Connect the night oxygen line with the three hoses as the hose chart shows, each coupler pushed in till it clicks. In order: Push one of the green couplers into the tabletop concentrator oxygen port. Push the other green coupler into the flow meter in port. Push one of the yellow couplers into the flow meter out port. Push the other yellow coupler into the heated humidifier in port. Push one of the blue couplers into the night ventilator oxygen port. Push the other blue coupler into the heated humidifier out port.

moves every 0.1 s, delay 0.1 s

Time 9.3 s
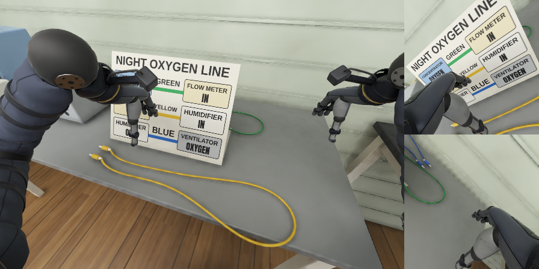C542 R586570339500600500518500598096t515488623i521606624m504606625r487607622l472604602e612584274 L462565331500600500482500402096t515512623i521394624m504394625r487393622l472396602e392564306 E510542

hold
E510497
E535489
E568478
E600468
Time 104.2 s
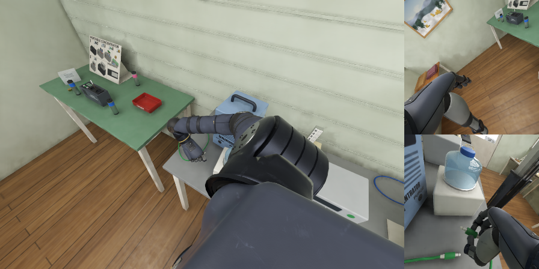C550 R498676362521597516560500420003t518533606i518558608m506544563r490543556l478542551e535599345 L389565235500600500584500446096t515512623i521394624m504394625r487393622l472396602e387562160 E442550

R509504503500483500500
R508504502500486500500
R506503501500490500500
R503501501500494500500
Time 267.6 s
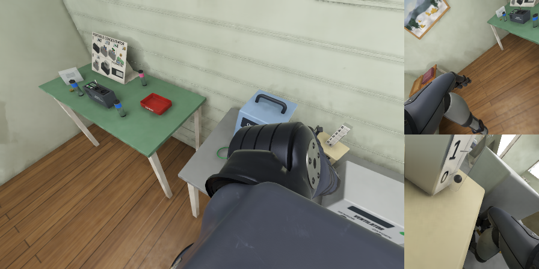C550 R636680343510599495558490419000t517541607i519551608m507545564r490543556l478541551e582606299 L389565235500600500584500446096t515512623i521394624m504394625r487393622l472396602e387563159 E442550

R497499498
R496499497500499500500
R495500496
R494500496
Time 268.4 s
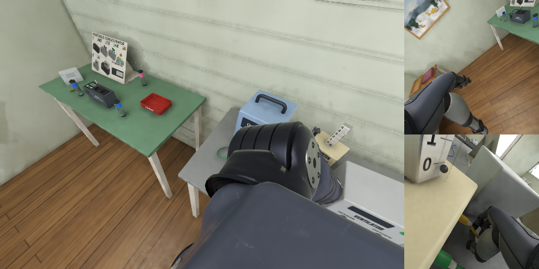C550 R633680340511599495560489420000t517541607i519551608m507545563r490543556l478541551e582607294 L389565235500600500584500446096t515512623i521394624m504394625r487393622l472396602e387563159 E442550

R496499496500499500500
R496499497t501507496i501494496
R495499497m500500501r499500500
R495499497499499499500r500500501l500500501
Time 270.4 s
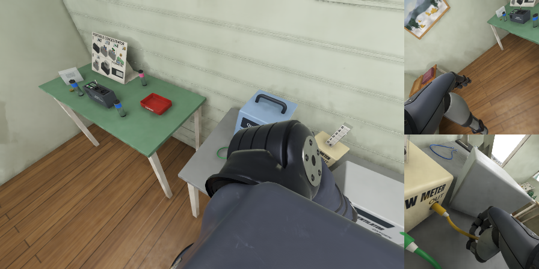C550 R625676332515599496566486426000t517541607i519551608m507545563r489543556l478542551e582609279 L389565235500600500584500446096t515512623i521394624m504394625r487393622l472396602e387563159 E442550

R497497496500498500500
R497497497500498499500
R498497497500498499500
R498496496500498499500
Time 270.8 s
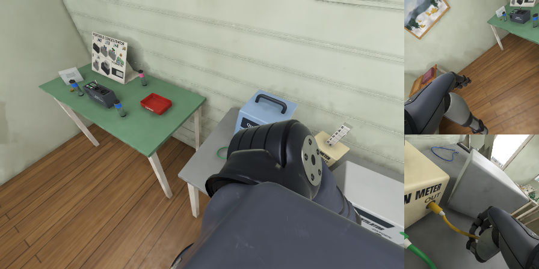C550 R623675331516599496568486428000t517541607i519551608m507545563r489543556l478542551e582608276 L389565235500600500584500446096t515512623i521394624m504394625r487393622l472396602e387563159 E442550

R498496496500498499500
R497496497501498499500
R497496497
R498496497500498500500
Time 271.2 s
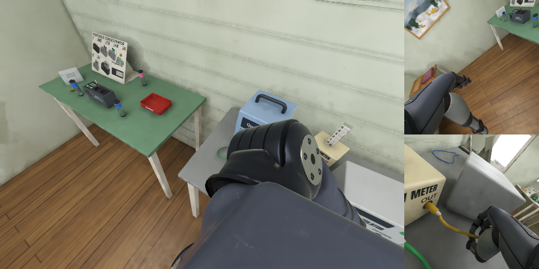C550 R622673329518598497570486430000t517541607i519551608m507545563r489543556l478542551e583608272 L389565235500600500584500446096t515512623i521394624m504394625r487393622l472396602e387563159 E442550

R498496497500498499500
R498496497500498499500
R498496497500498499500
R498496496
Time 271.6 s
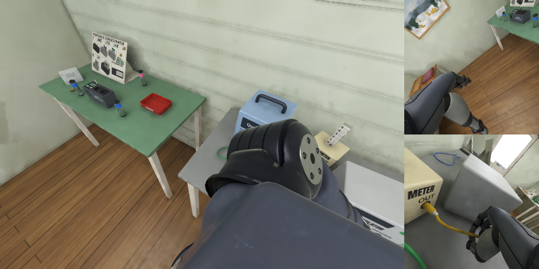C550 R621671328519598498572485432000t517541607i519551608m507545563r489543556l478542551e583607270 L389565235500600500584500446096t515512623i521394624m504394625r487393622l472396602e387563159 E442550

R498496496500498500500
R498496497500498500500
R498495497500498499500
R498495496
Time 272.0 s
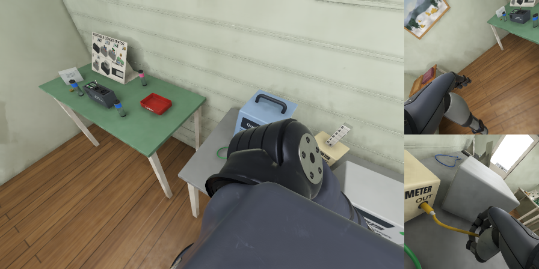C550 R621670326519598498573485434000t517541607i519551608m507545563r489543556l478542551e583606267 L389565235500600500584500446096t515512623i521394624m504394625r487393622l472396602e387563159 E442550

R498495496500499499500
R498495496500498499500
R498496496
R499496497500498500500
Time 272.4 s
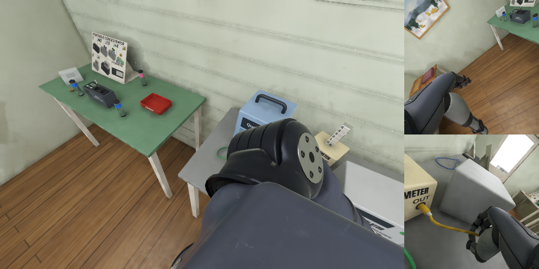C550 R620667325521598499575483436000t517541607i519551608m507545563r489543556l478542551e583605264 L389565235500600500584500446096t515512623i521394624m504394625r487393622l472396602e387563159 E442550

R499495497
R499495497500499499500e503495494
R499495497501498499500
R499495497
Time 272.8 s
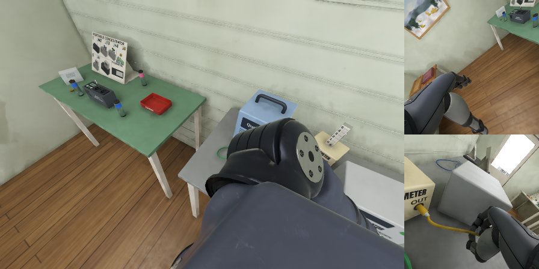C550 R619665323522598499576483437000t517541607i519551608m507545563r489543556l478542551e584604262 L389565235500600500584500446096t515512623i521394624m504394625r487393622l472396602e387563159 E442550

R499496497500499500500
hold
hold
hold
hold
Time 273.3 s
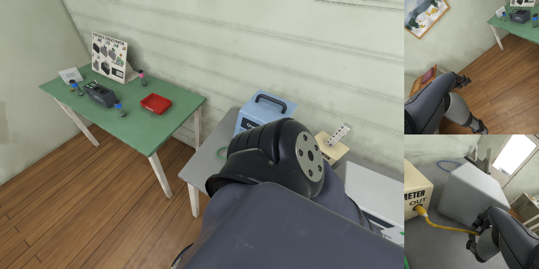C550 R619664322522598500577483439000t517541607i519551608m507545563r489543556l478542551e584603260 L389565235500600500584500446096t515512623i521394624m504394625r487393622l472396602e387563159 E442550

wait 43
R500499500
L500499500
R500499500
R500498500 L500499500
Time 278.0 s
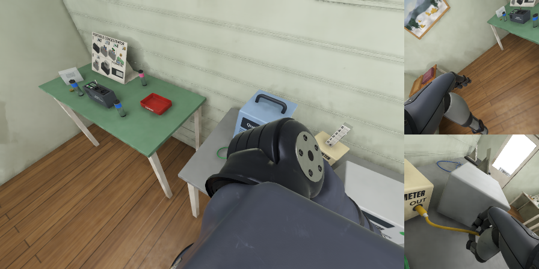C550 R619664323522598500577483439000t517541607i519551608m507545563r489543556l478542551e584603260 L389565235500600500584500446096t515512623i521394624m504394625r487393622l472396602e387563159 E442550

L500498500
R500498500e500496500 Le500497499
R499498500 L500498500
R499498500 L500498499
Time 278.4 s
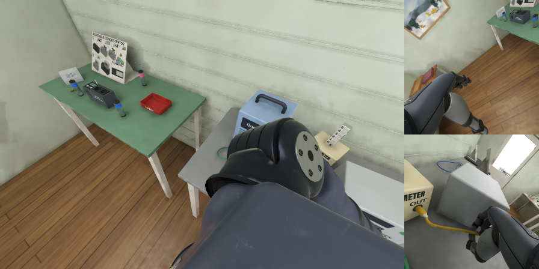C550 R619664323522598500577483439000t517541607i519551608m507545563r489543556l478542551e585603260 L389565235500600500584500446096t515512623i521394624m504394625r487393622l472396602e387562160 E442550

R500498499 L500498499
R500497499e500496499 L499497500e500497500
R500496500 L500497500
R500497500 L500497500
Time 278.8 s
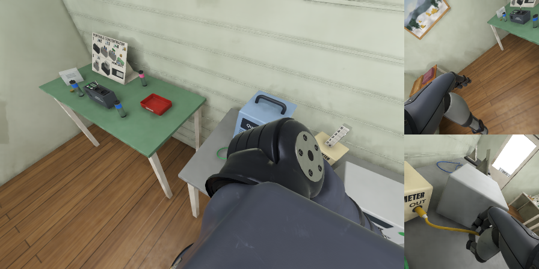C550 R619664322522598500577483439000t517541607i519551608m507545563r489543556l478542551e585603260 L389565235500600500584500446096t515512623i521394624m504394625r487393622l472396602e387562159 E442550

R500497500e500497500 L500497500e500497499
R500496500 L500496500
R500496500e500495500 L500497500e501496499
R500496500 L500497500
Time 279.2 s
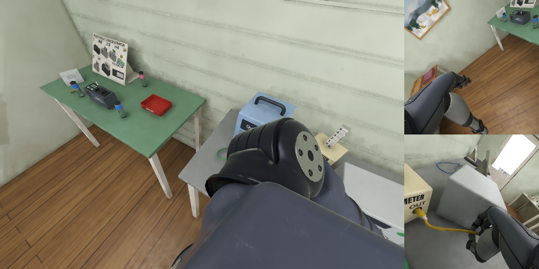C550 R619664323522598500577483439000t517541607i519551608m507545563r489543556l478542551e585603260 L389565235500600500584500446096t515512623i521394624m504394625r487393622l472396602e387562159 E442550

R500496500e500495500 L500496500e500496499
R500496500 L500496500
R500495500e499495500 L500496500e500496499
R500495499 L500496499
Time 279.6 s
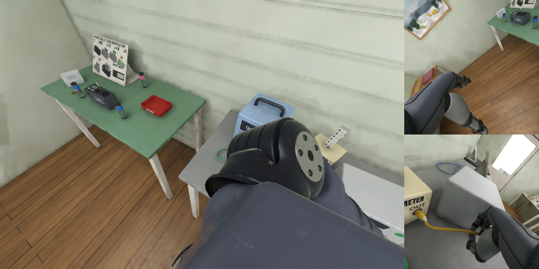C550 R619664323522598500577483439000t517541607i519551608m507545563r489543556l478542551e585603260 L389565235500600500584500446096t515512623i521394624m504394625r487393622l472396602e387562159 E442550

R499495499e500495500 L500495499e500495499
R499495500 L500495499
R500495500e500495500 L500495500e500495500
R500495500 L500495501
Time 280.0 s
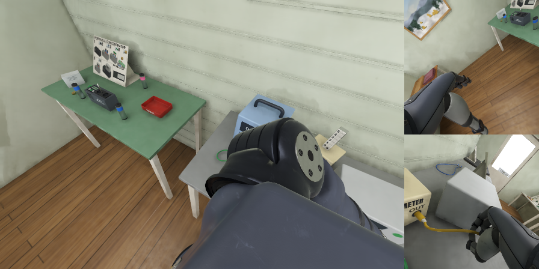C550 R619664323522598500577483438000t517541607i519551608m507545563r489543556l478542551e585603260 L389565235500600500584500446096t515512623i521394624m504394625r487393622l472396602e387562159 E442550

R500495500e500494500 L500495500e500495500
R500495500 L500495500
R500494500e500494500 L499495499e501494499
R500494499e499494500 L499495499e501494498
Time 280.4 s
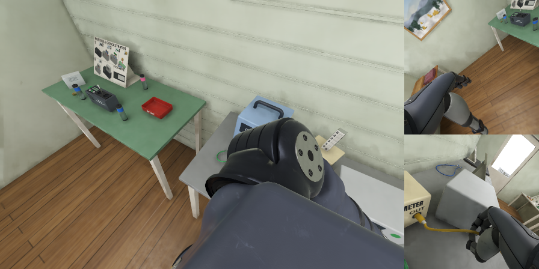C550 R619664323522598500577483439000t517541607i519551608m507545563r489543556l478542551e585602260 L389565235500600500584500446096t515512623i521394624m504394625r487393622l472396602e387562160 E442550

R500494500 L500495500
R500495500e500495500 L500495500e500495500
R500494500 L500495500
R500494500e500493500 L500494500e500494499
